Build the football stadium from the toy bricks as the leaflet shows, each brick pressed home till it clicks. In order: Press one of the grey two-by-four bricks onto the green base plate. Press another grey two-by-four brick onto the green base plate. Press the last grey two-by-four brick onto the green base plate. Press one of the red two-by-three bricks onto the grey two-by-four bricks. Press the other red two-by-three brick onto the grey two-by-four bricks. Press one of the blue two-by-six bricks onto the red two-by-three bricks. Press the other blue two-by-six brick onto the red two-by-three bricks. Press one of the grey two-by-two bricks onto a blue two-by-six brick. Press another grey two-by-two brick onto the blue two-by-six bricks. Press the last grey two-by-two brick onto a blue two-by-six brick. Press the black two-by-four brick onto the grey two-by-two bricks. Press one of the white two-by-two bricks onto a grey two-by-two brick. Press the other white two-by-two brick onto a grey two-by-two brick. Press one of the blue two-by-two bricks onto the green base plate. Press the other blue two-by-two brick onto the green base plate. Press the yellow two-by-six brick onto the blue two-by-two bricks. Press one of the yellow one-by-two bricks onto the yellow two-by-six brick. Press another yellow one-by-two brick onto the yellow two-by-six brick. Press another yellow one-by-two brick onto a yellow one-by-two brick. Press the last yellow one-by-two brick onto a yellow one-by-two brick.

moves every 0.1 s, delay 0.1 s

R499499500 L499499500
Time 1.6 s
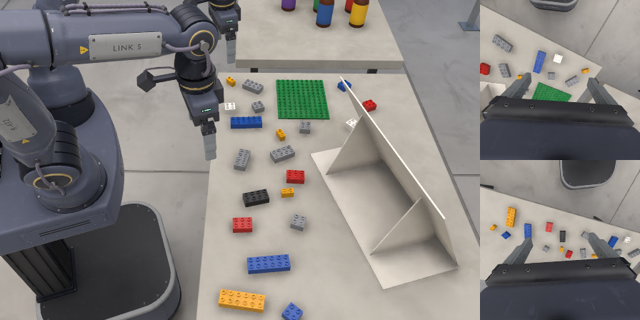C548 R477641393500600500467500594110e410564356 L485656493500600500467500594110e410572496

B503502497
B510507491
B520514482
R500500502 B531521473
B540527464
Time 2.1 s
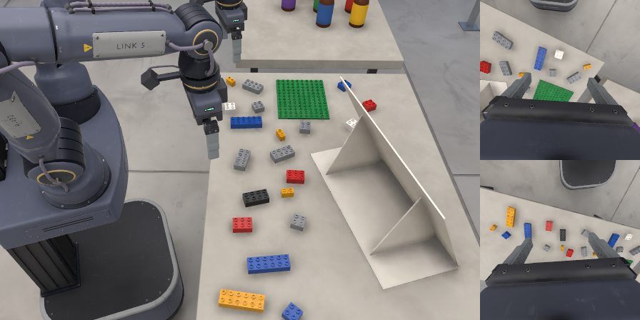C548 R479641394500600500470500595110e411564359 L491655494500600500470500596110e415573499

B547531458
B552534454
B555535451
B556536450
B554535452
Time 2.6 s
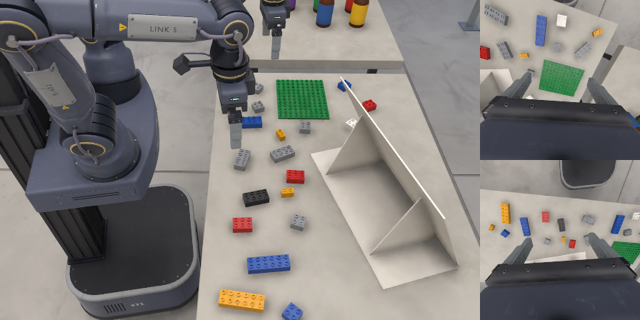C548 R493641401500600500486500599110e419564376 L521656498500600500486500599110e445573514

B552534454
B546530459
B537525467
B528519475
B518513483
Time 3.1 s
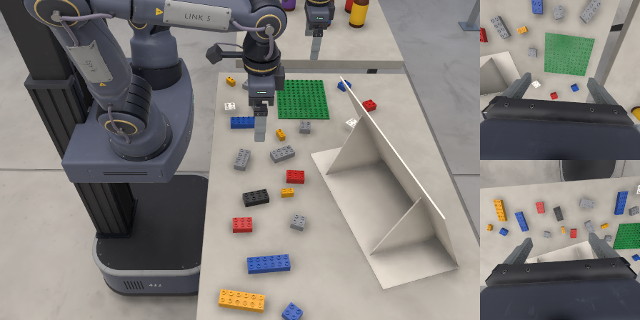C548 R506641405500600500501500600110e430564392 L547656497500600500501500600110e476572525

B508505492
hold
hold
hold
hold
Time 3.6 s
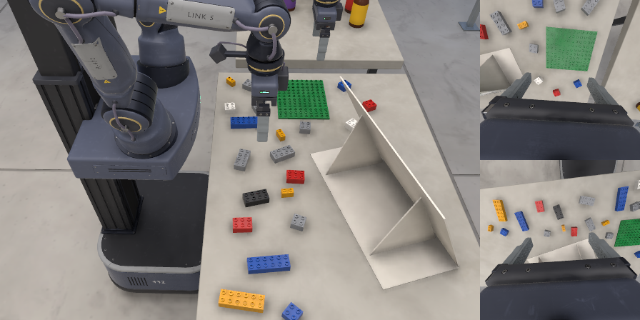C548 R507641405500600500503500600110e432564395 L551655496500600500503500600110e482572526

hold
hold
R502497501500504500500
R506496502500509500500
R510494503500514500500
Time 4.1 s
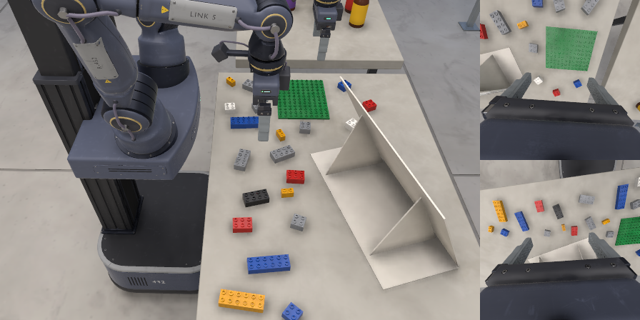C548 R508641405500600500505500600110e432564395 L551656496500600500503500600110e483572526

R512492503500517500500
R514491503500519500500
R514491503500519499500
R513492503500519499500
R513491503500519500500
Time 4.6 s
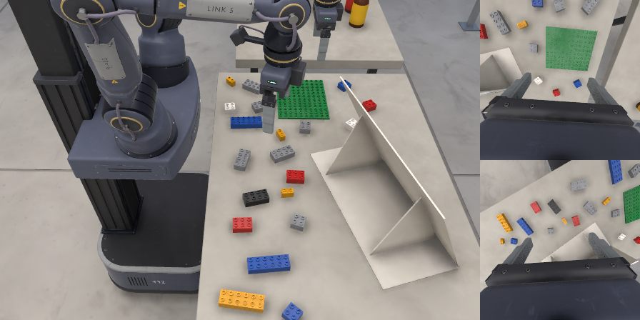C548 R516636407500600500537500593110e439564395 L551656496500600500503500600110e483572526

R514491503500519500500
R514492503500519500500
R514492503499519500500
R514492503499519500500
R514492504500519499500
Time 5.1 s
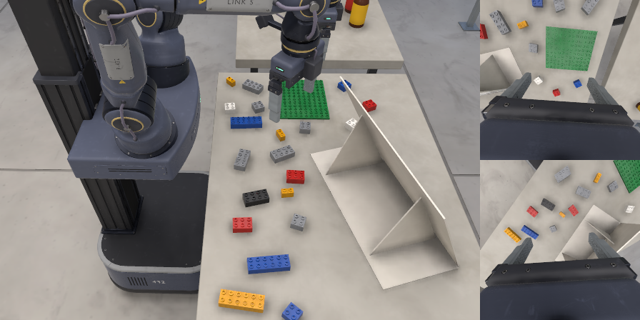C548 R523632408499600500567501575110e446565395 L551656496500600500503500600110e482572526

R514492504500519499500
R514493503500519500500
R514494503500519500500
R514495504500519500500
R514495503500518499500
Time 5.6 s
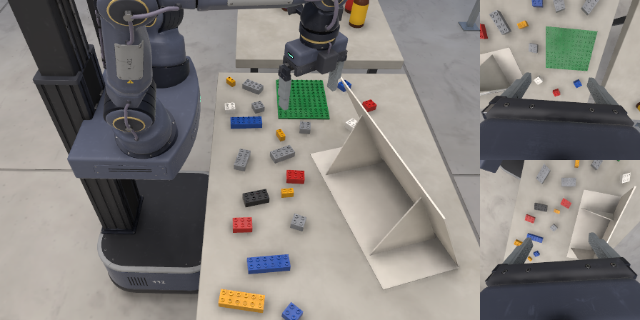C548 R531629410500600500588500547110e453566397 L551656496500600500503500600110e482572526

R514495503500518499500
R514495504500519500500
R514496504500519500500
R515497503500519500500
R514498503500519499500
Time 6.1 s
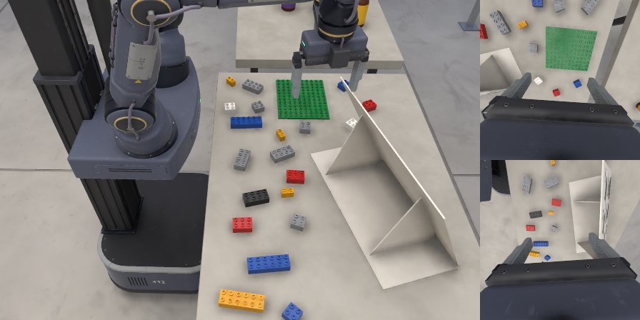C548 R538627411500600500598500518110e461567399 L551656496500600500503500600110e482572526

R514498503500518499500
R514498503500519500500
R515498504500519500500
R515499504500519500500
R515499503500519500500
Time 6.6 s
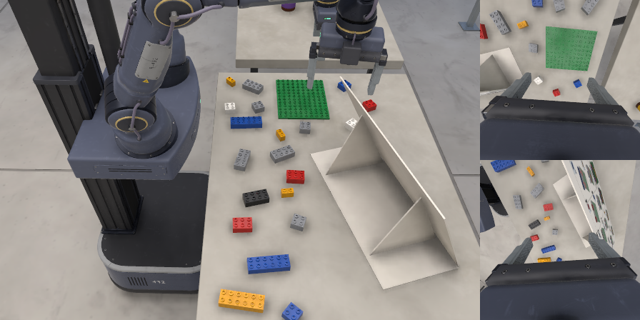C548 R547626413500600500598500480110e469570402 L551656496500600500503500600110e482572526

R514500503500518499500
R514500503500519499500
R514500503500519500500
R515500503500518500500
R516499503499519500500
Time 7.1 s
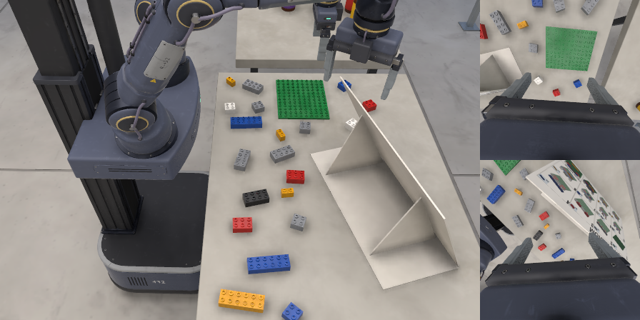C548 R555627414500600500587500451110e477573406 L551656496500600500503500600110e482572526

R515499503499519499500
R514499504500518499500
R515499504500519499500
R516500504500519500500
R515500503500519500500
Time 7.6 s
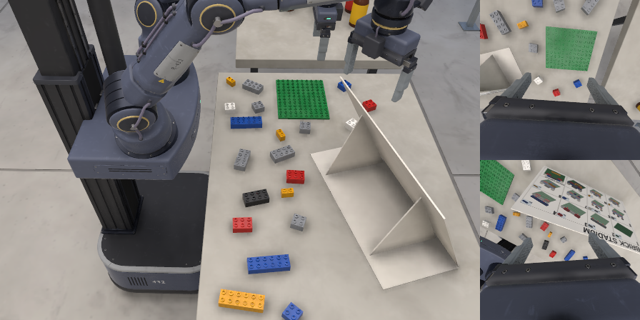C548 R564626416500600500563500422110e485578411 L551656496500600500503500600110e482572526

R513500503500517500500
R511500502500514500500
R508500502500511500500
R505500501500508499500
hold
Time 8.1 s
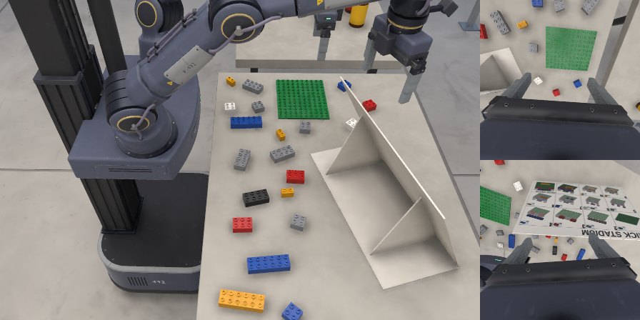C548 R571627417500600500540500408110e494584415 L551656496500600500503500600110e482572526

R499499501
R499499501500500500500
hold
hold
hold
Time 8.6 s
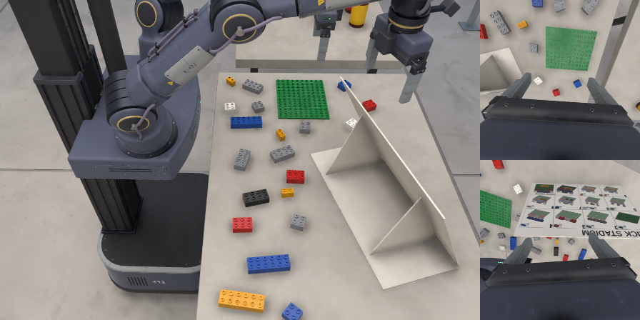C548 R571627417500600500538500407110e494585416 L551656496500600500503500600110e482572526

hold
R498499500
hold
hold
R498499500
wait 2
L491505504500503500495
L482512509500506500486
L473518513500509500500
L468522515500512500477
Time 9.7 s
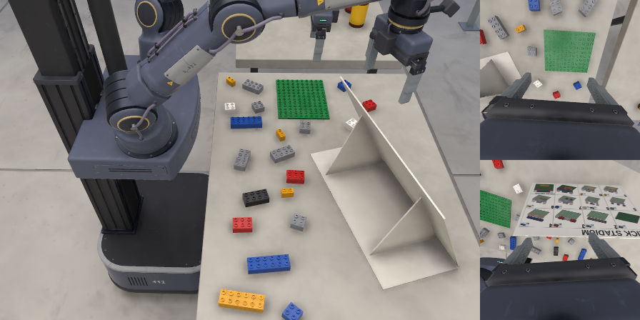C548 R571627417500600500538500407110e494585416 L549657497500600500506500600110e481571528

L465525517500513500500
L464525518500513500467
L464525518500513500500
L465525517500512500460
L465526516500512500466
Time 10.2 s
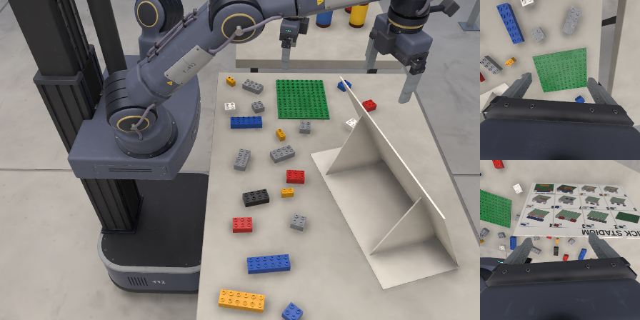C548 R571627417500600500538500407110e494585416 L530671506500600500529500596102e473568536

L464528517500513500474
L466528516500512500500
L468530515500511500500
L475530512500508500500
L480529510500505500497
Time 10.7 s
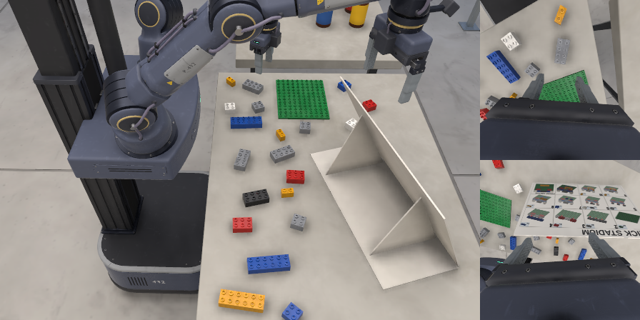C548 R571627417500600500538500407110e494585416 L515684514500600500548500588061e469567540

L486523506500503500500
L491516504
L495509502500501500500
L498502501
hold
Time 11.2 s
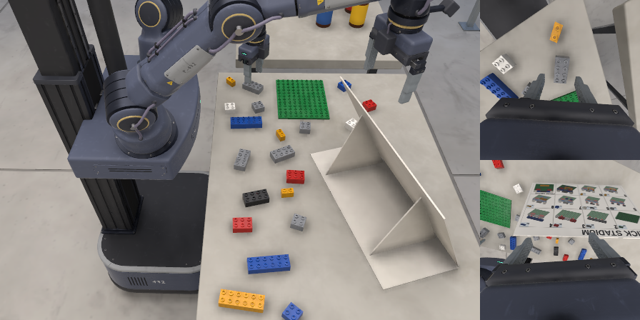C548 R571627417500600500538500407110e494585416 L507697518500600500554500584058e475569539

hold
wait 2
L499504501
L499509502
L499514502
L499516501500500500494
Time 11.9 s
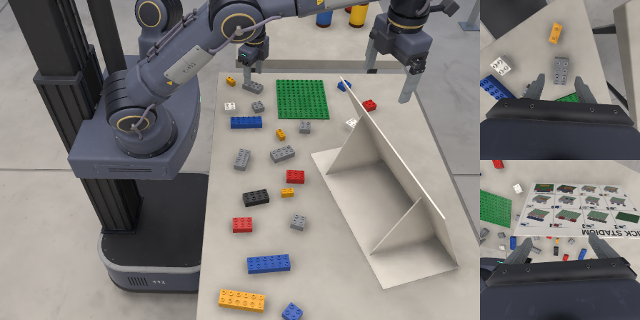C548 R571627417500600500538500407110e494585416 L507699518500600500554500584058e477570538

L499518500
L499517500500499500492
L499513501
L499508500
hold
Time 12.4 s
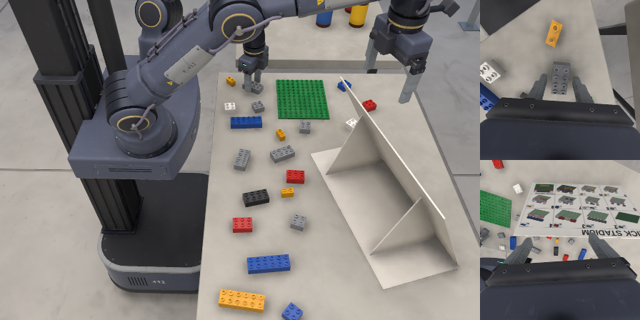C548 R571627417500600500538500407110e494585416 L507707519500600500554500584050e485575534

L499501500
hold
L499499500500500500460
L499499500500500500460
L500499500500500500460
L500500500500500500460
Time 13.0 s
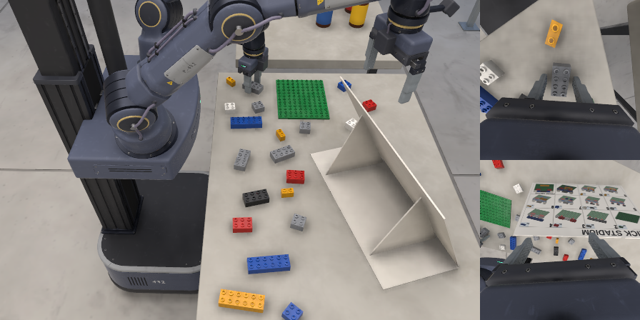C548 R571627417500600500538500407110e494585416 L506708519500600500554500584050e486575534

L499500500500500500469
hold
hold
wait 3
L499489500500502499500
L500479500500505499500
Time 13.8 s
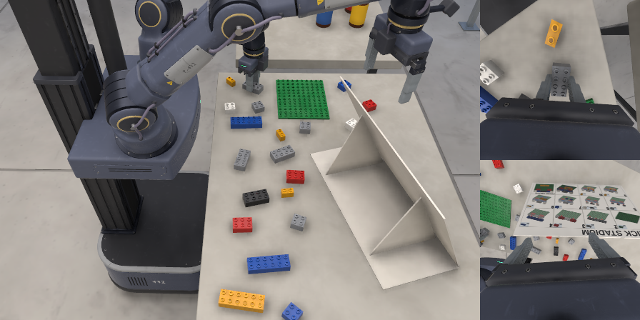C548 R571627417500600500538500407110e494585416 L507708519500600500554500584030e486575534

L506471500500508500500
L515471501500512500500
L525480502500515500500
L532492501500517500500
L537498501500518500500
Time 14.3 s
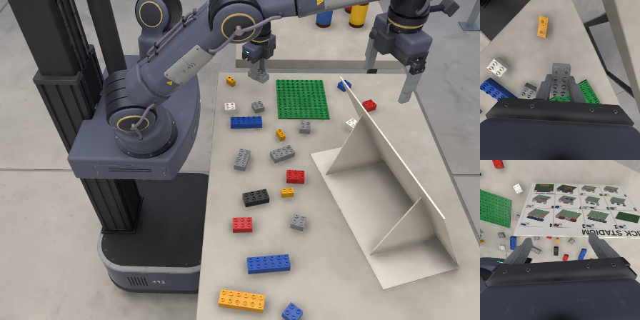C548 R571627417500600500538500407110e494585416 L512696519501600500567500574030e477571542

L539499501500519500500
L539499502500518499500
L540499502500518499500
L539499502500518499500
L539499501500519499500
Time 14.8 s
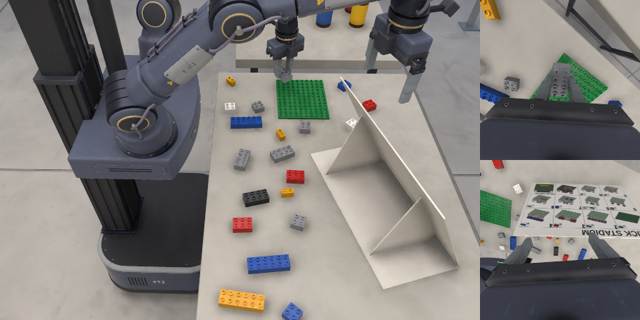C548 R571627417500600500538500407110e494585416 L533696520500600500588500548030e487578544

L538499501500518500500
L538500502501518500500
L537500502500518499500
L536501501500518499500
L528507501500515499500
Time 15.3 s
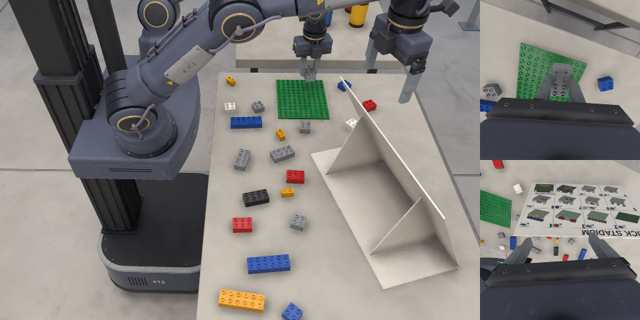C548 R571627417500600500538500407110e494584416 L553696520500600500599500516030e497588546

L519514500500511499500
L509516500500506499500
L503514500500504500500
L499509500
hold
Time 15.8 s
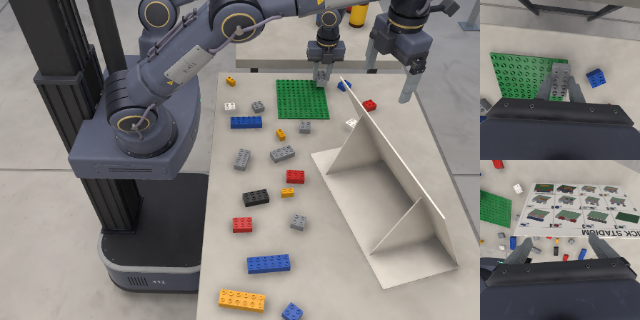C548 R571627417500600500538500407110e494584416 L563702521500600500600500499030e504597546

hold
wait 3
L498498500
hold
hold
hold
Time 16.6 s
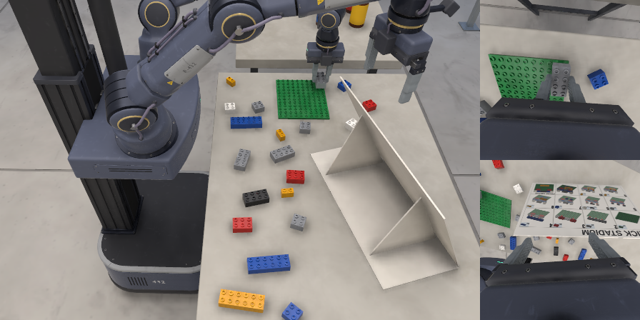C548 R571627417500600500538500407110e494584416 L562703520500600500600500498030e504597546

L500500500
L499502500501499500500
L499504500
L499505500
L499504500
L499502500
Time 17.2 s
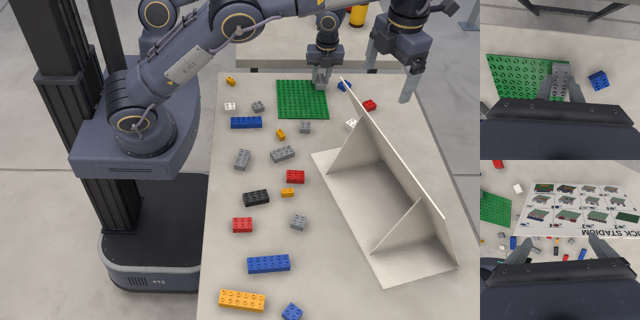C548 R571627417500600500538500407110e494584416 L562705521500600500600500498030e505598545

L499501500
L499501501
L499501501
L499501500
L499501500
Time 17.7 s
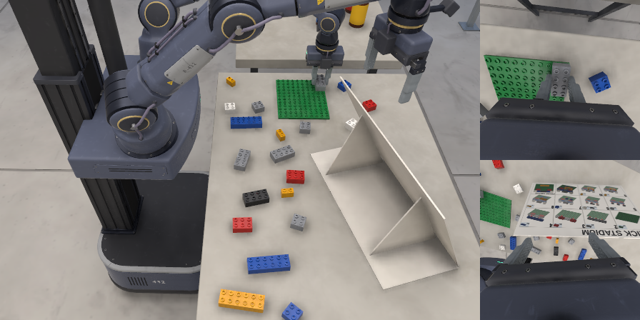C548 R571627417500600500538500407110e494584416 L562706521500600500600500498030e505599545

L499502500
hold
L499503500
L499504500
hold
L499505500
L499506500
L499507500
hold
L499508500
L499509500
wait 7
L499510499
L499511500
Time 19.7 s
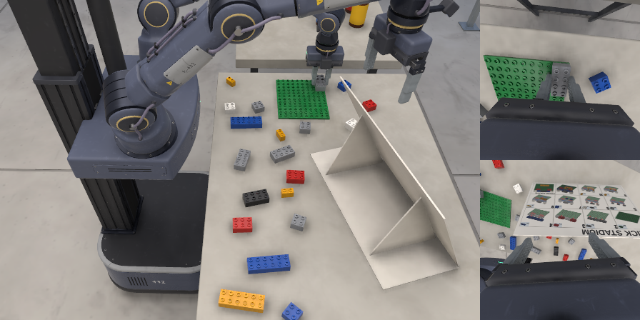C548 R571627417500600500538500407110e494585416 L562706521500600500600500498030e506599545

hold
L499510500
L499511500
hold
L499512500
L499513500
hold
L499514500
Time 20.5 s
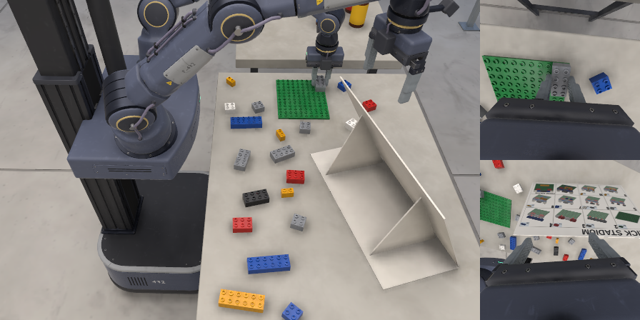C548 R571627417500600500538500407110e494585416 L562707521500600500600500498030e506600545

hold
L499515500
hold
R500499501
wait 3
L499511500
L499508500
L499504499
L499501499500500500515
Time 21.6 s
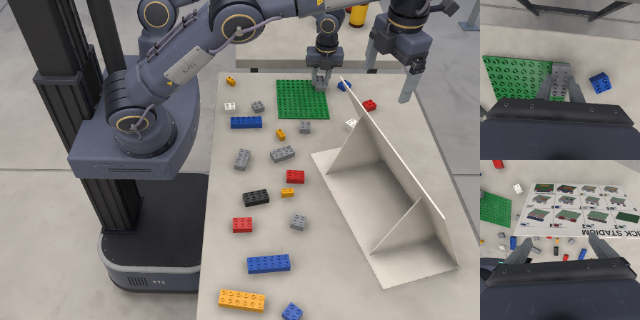C548 R571627417500600500538500407110e494585416 L562707521500600500600500498030e506600545

L499500499
hold
hold
hold
hold
